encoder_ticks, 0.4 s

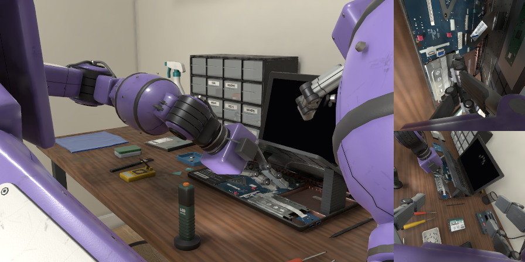R joints 42 68 37 117 -81 81 -38, 572 -287 1035, 57 63 -52, 82 -45 34, 128. L joints 104 52 -75 113 28 -71 12, 698 -32 803, 74 -19 -65, 67 20 71, 0. Torso joints 280. Camera 120 -563 1104, 57 79 -23, 81 -59 -1
2522,2821,2469,3381,1129,2970,1614,128,3230,2644,1191,3329,2361,1238,2187,0,280

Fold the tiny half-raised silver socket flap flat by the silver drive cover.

2522,2821,2470,3381,1129,2970,1614,128,3219,2582,1169,3261,2247,1221,2209,0,280
